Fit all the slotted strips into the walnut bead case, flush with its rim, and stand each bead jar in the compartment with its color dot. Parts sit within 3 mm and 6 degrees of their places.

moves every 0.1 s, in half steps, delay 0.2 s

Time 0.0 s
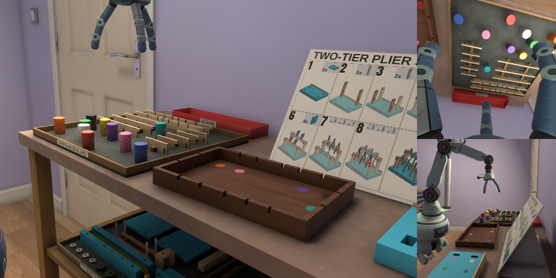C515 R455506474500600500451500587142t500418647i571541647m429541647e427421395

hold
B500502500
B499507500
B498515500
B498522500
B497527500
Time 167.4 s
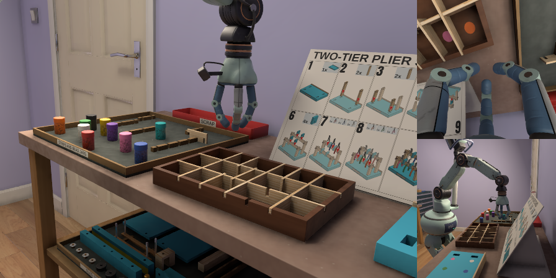C515 R516548465500600500503500600025t500479646i517510646m482510646e449446426

R469502549500532500500
R469500549500534500500
R469500549501534502500
R468500552501534502500
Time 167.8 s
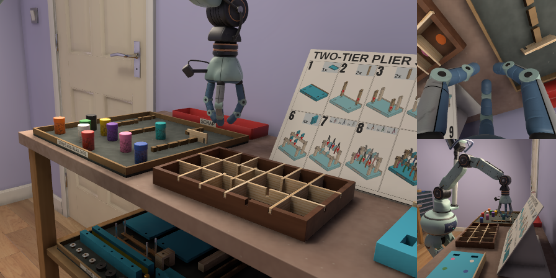C515 R509548477500600499528501596025t500479646i517510646m482510646e446446431

R468500552500532500500
R467502550502532499500
R466502549502532499500
R467502550500532500500
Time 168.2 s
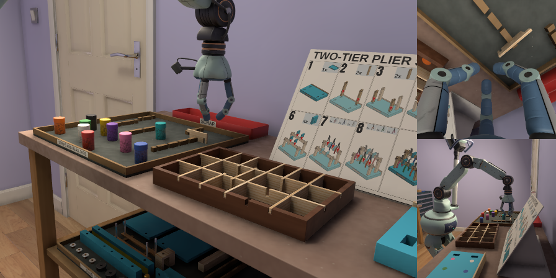C515 R502548488500600500552500586025t500479646i517510646m482510646e444447436

R472514546500526500500
R477536534500516500500
R486544521
R494540510503502501500
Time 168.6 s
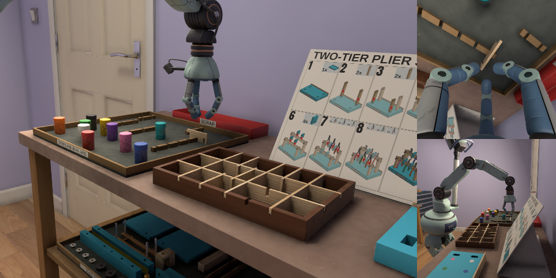C515 R496552498500600499567500574025t500479646i517510646m482510646e442450442

R500532504
R502526499500500500500
R502520499
R501516502
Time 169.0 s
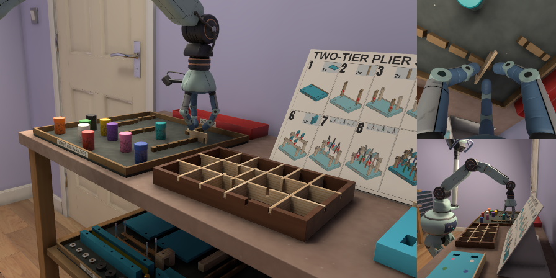C515 R495559499500600500568500573025t500479646i517510646m482510646e444454444

R500512500
R500508500
R500506500
hold
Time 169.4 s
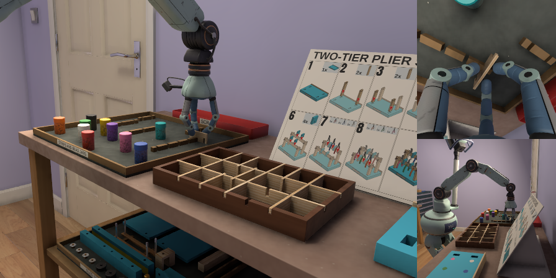C515 R495562499500600500568500573025t500479646i517510646m482510646e444455445

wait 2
Rt500504500i496498500m504498500
hold
Rt500504500i496497500m504498500
Rt500504500i496497500m504497500
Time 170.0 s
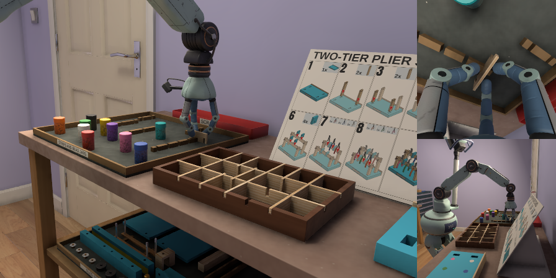C515 R495563499500600500568500574021t500481646i516509647m484509647e444455445

Rt500504500i496497500m504497500
Rt500504500i495498500m504497500
Rt500504501i495498500m505498500
Rt500499500i495497500m505497500
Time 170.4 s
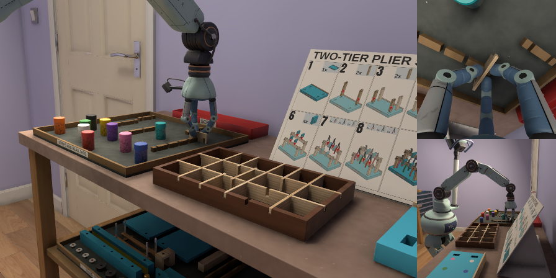C515 R495563499500600500568500574011t500486646i511506647m488506647e444455445

Ri500499500m505497500
Rm505496499
Rt500511496i489493493m511493493
Rt500520490i478487484m520488484
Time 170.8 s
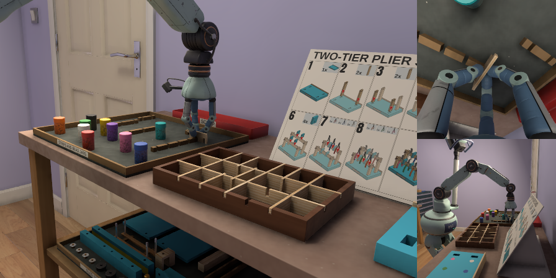C515 R495563499500600500568500574006t500485647i508505647m493505648e444455445

Rt500525486i471484477m526484476
Ri473484477
Rt500523486
hold
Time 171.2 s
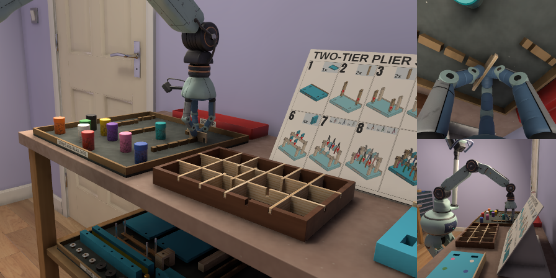C515 R495563499500600500568500574000t500489646i505504646m495504646e444455445

hold
R500496500
R500492500
R499486498
R499480498
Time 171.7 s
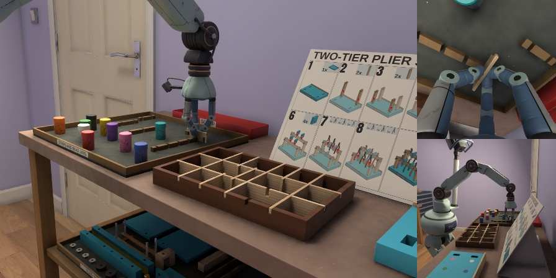C515 R495562499500600500568500574000t500489646i505504646m495504646e444455445

R499468498
R501456497
R507450483500494500500
R511448463500488500500
